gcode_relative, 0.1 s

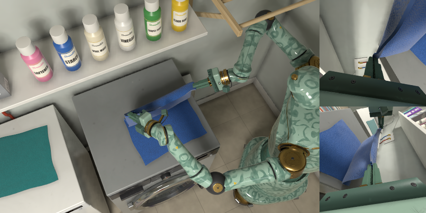R 585 37 1082, 82 44 -36, 41 -1 91, 3. L 802 277 1084, 88 -30 -38, -29 29 -91, 3. Camera 458 750 2305, 18 -41 -90, -93 -36 -2

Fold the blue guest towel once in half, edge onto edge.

T1 G91 G1 X6.3 Y-6.9 Z5.2 A0.8 B-0.3 C-0.1 S0.0
T2 G91 G1 X6.3 Y-6.4 Z5.1 A-0.4 B-0.6 C0.8 S0.0
